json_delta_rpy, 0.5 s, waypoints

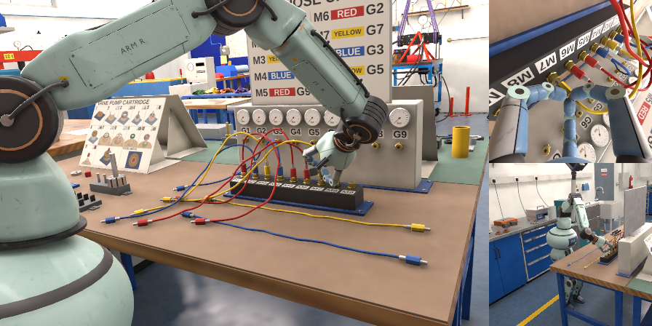R 595 -199 897, 53 62 -58, 38 45 81, 8, tips 0 -15 130, 10 4 132, -10 4 132. Base. Camera -315 -592 1179, 80 55 -25, 55 -83 -9

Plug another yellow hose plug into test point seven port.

{"arm": {"position": {"x": 0.4, "y": -0.4, "z": -14.2}, "rotation": {"roll": 0.0, "pitch": 0.1, "yaw": 0.0}, "grip": 0.00, "thumb": {"thumb_x": 0.0, "thumb_y": 3.9, "thumb_z": -1.6}, "index": {"index_x": -11.0, "index_y": -4.9, "index_z": -7.1}, "middle": {"middle_x": 11.0, "middle_y": -4.1, "middle_z": -7.0}}}
